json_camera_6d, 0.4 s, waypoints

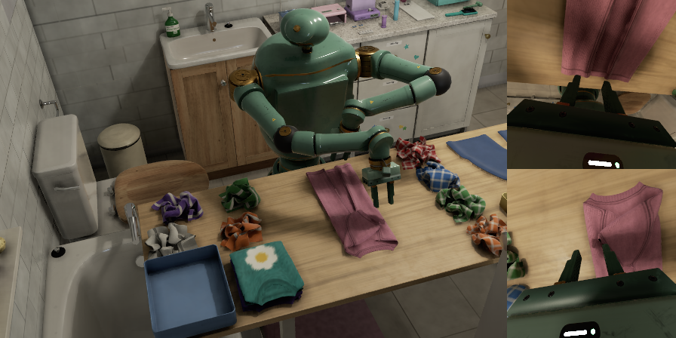R 420 106 1691, 16 94 31, -96 21 -16, 40. L 315 -44 1919, -14 72 68, -96 7 -27, 40. Base. Camera 1243, -7 -78 -62
{"right": {"position": [0.420, 0.106, 1.691], "rotation": [0.221, 0.276, -0.935, -0.963, 0.215, -0.164], "gripper": 0.040}, "left": {"position": [0.315, -0.044, 1.919], "rotation": [0.249, 0.689, -0.681, -0.959, 0.075, -0.275], "gripper": 0.040}, "base": [0.000, 0.000, 0.000]}

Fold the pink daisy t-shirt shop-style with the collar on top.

{"right": {"position": [0.389, 0.088, 1.702], "rotation": [0.345, 0.261, -0.902, -0.923, 0.265, -0.277], "gripper": 0.042}, "left": {"position": [0.320, -0.049, 1.921], "rotation": [0.116, 0.682, -0.722, -0.988, 0.002, -0.157], "gripper": 0.045}, "base": [0.000, 0.000, 0.000]}
